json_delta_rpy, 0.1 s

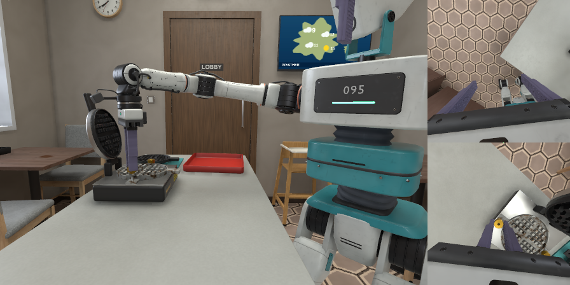R 550 -448 114, 0 1 -100, -22 -98 -1, 26. L 475 156 387, 0 0 -100, 0 -100 0, 128. Base. Camera 829 217 290, -67 -73 -15, -74 67 1

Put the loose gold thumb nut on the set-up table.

{"right": {"position": {"x": 3.1, "y": 9.7, "z": -0.5}, "rotation": {"roll": 0.0, "pitch": 0.0, "yaw": -2.0}, "grip": 0.00}}
